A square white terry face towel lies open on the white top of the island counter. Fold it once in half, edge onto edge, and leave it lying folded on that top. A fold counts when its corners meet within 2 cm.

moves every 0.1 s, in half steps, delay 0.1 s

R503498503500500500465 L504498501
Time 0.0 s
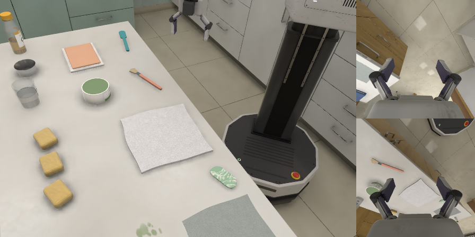C545 R515615463500600500595500468096e500531535 L654615338500600500595500468096e677523404

R499498487500494500500
R489500462500486500500
R480506433500478500500 L502500501
R475512407500474500500
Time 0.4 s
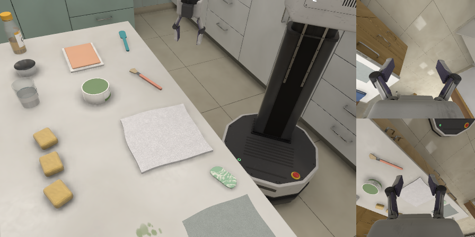C545 R514615460500600500596500472062e503523528 L654615338500600500595500468096e677523404

R471520395497470501500
R470528393497470501500
R470534397496472500500
R470540399496472500500
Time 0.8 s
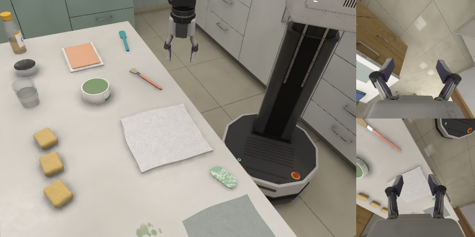C545 R507621437500600502600500494061e515512497 L654615337500600500595500468096e676523404

R472544404496472500500
R474550405496472500500
R475558407496474500500
R475564412497474501500
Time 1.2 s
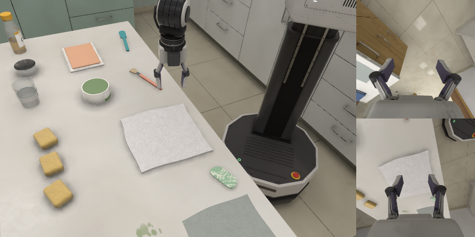C545 R500631417501600501599499514061e522520472 L654615338500600500595500468096e676523404

R478574421497474501500
R481582431496472500500 L503498503
R486578452496476500500
R493562474495484502500
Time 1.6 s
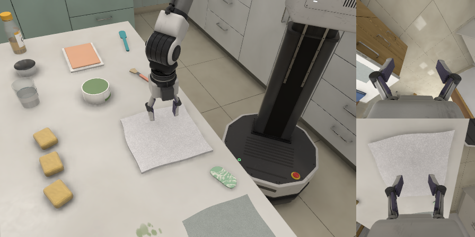C545 R495647401501600501595499532061e526539454 L654615337500600500595500468096e676523404

R497538490497492503500
R501514498
hold
hold
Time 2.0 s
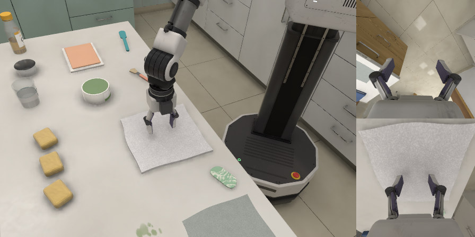C545 R494654398500600500593500537061e527549450 L654615338500600500595500468096e677523404

hold
hold
hold
R505496504
R504496506
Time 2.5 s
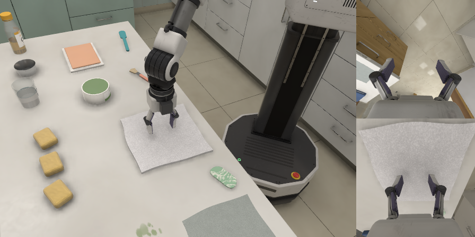C545 R494654398500600500593500537061e527549450 L654615338500600500595500468096e676523404

hold
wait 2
R504500501
R504502501
R504506501
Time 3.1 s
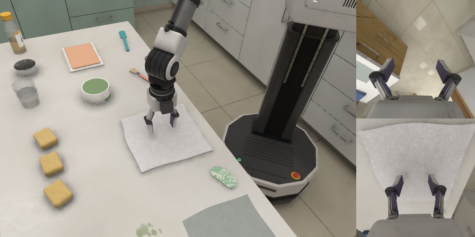C545 R494654398500600500593500537061e527548450 L654615338500600500595500468096e676523404

R504508501
R506508502499500497500
R503508503
R501508503
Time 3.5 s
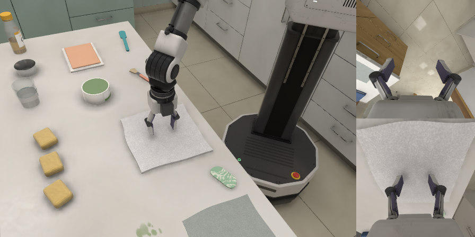C545 R495656398500600500593500537061e527550450 L654615338500600500595500468096e676523404

R501508503
R504508501
R504510501
R504510501
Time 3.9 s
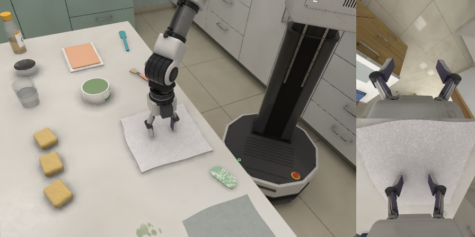C545 R495658398501600500593499537061e527552450 L654615338500600500595500468096e676523404

R501510503
R501508503
R503496503
hold
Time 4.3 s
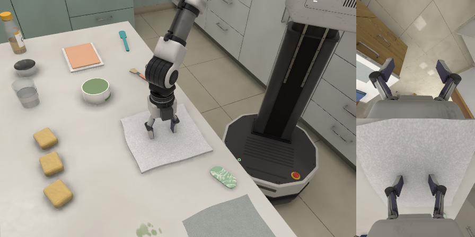C545 R495660398501600499593499537062e527554449 L654615338500600500595500468096e676523404

hold
hold
hold
R501498503
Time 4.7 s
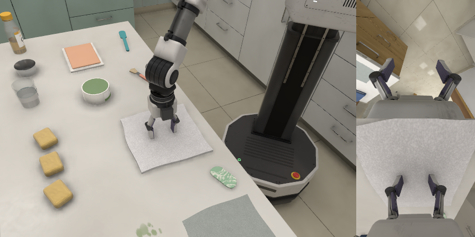C545 R495660398501600500593499537061e527553449 L654615338500600500595500468096e676523404

R501498503500500500490
R501500503500500500490
R501502503499500502490
R501504503502500501490
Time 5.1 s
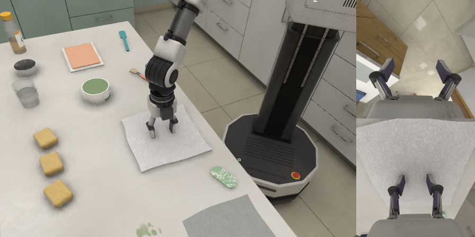C545 R495660398501600499593499537053e527553449 L654615338500600500595500468096e676523404

R503504503502500501490
R501504503500500500490
R501504503500500500490
R501506503500500500490
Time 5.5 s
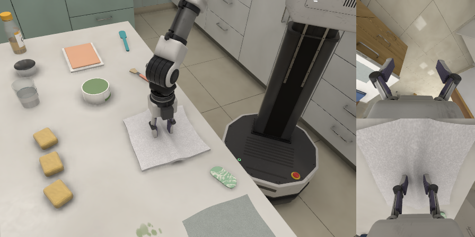C545 R495659398500600500593500538035e527553449 L654615338500600500595500468096e676523404

R503506503500500500490
R503504503500500500490
R501504503500500500490
R501504503500500500490
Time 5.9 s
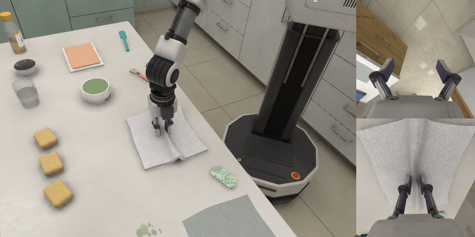C545 R495659398500600500593500538017e527553449 L654615338500600500595500468096e676523404

R501504503500500500492
R501504503500500500496
hold
hold
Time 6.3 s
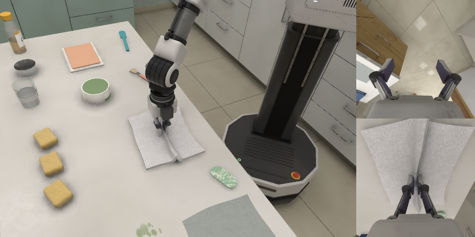C545 R495659398500600500593500538006e527553449 L654615338500600500595500468096e676523404

hold
R503502503
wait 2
R499494502
R485474494506500502500
R468450488509500504500
R450432479512500507500
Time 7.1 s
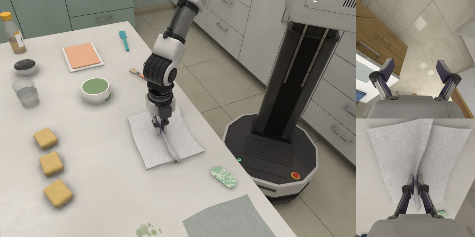C545 R493656397500600502593499538006e527553449 L654615338500600500595500468096e676523404

R441426474514500509500
R447428476511498515500
R461438483507498522500
R497462501500498523500
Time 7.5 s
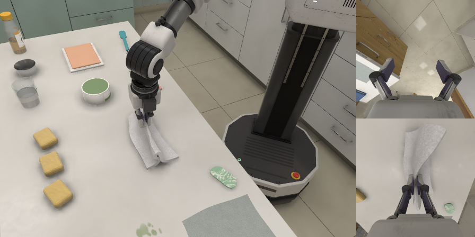C545 R481642392492599510592503538006e528559447 L654615338500600500595500468096e676523404

R534484517495498524500
R559498526491496524500
R572508531489494528500
R578520536486494531500
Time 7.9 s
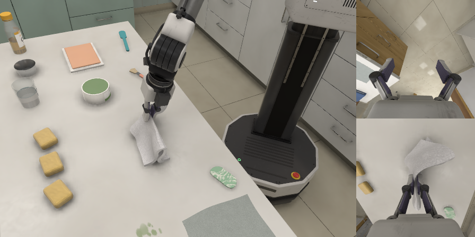C545 R488640395475597506590521540006e532543448 L654615338500600500595500468096e676523404

R584526538482496530500
R584530538479496526500
R582530537479496526500
R580532536480498525500
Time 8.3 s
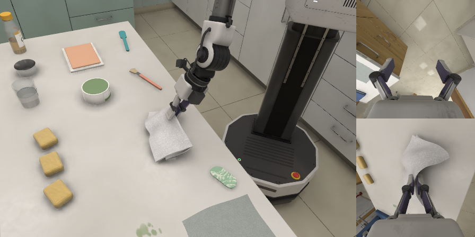C545 R505646402455589493581544539006e542531447 L654615338500600500595500468096e676523404

R580538536478498524500
R578546536476498525500
R562540528476498523500
R541528517478498519500
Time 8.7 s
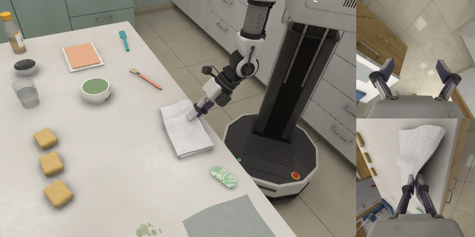C545 R521654409440577479570563532006e558534439 L654615338500600500595500468096e676523404

R518514509485500511500
hold
hold
hold
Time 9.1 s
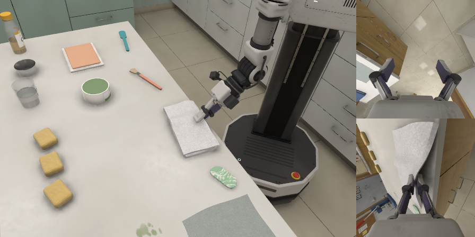C545 R524657410435571473565571527006e565540434 L654615338500600500595500468096e676523404

hold
hold
R501498503500500500518
R503496503
R509492505501500498500
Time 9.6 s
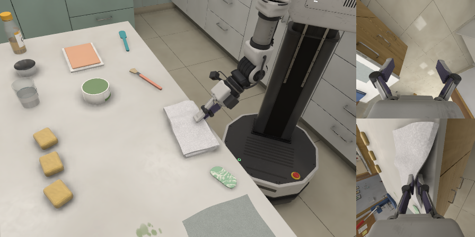C545 R524657410435571473566571527012e565540434 L654615338500600500595500468096e676523404

R515488510501500496500
R523478513504500491500
R524464511506500485500
R516446508509500482500
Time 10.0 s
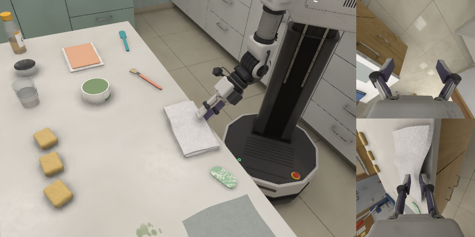C545 R528653412438574474569567528024e568536435 L654615337500600500595500468096e676523404

R505432504510500478500
R489422500511500476500
R475416493510500474500
R470428489509500476500
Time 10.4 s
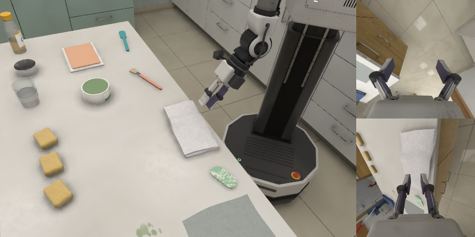C545 R528639412450584480578554532024e566520444 L654615338500600500595500468096e676523404

R472444489508500478500
R483468494
hold
R503498503500500500500
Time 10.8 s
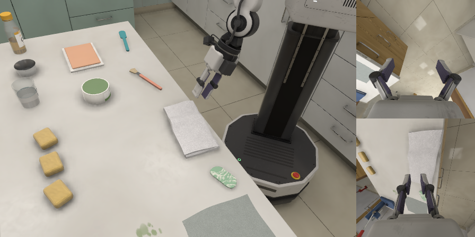C545 R523630410461591484584542534024e555510455 L654615338500600500595500468096e676523404

hold
R501498503
hold
hold
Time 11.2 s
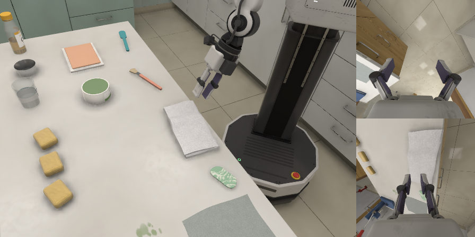C545 R523630410461591484584542534024e555510455 L654615338500600500595500468096e676523404

hold
hold
hold
hold
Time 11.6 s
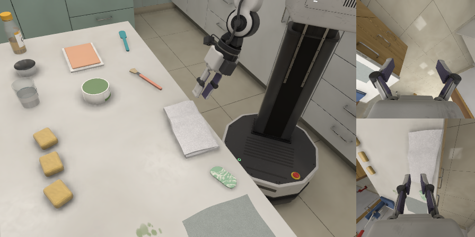C545 R523630410461591484584542534024e555510455 L654615338500600500595500468096e676523404

hold
hold
hold
hold
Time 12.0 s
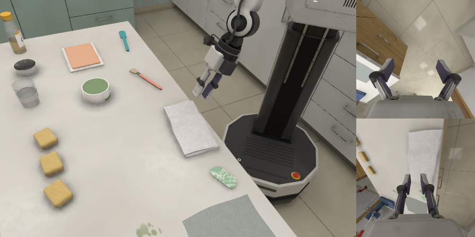C545 R523630410461591484584542534024e555510455 L654615338500600500595500468096e676523404

done
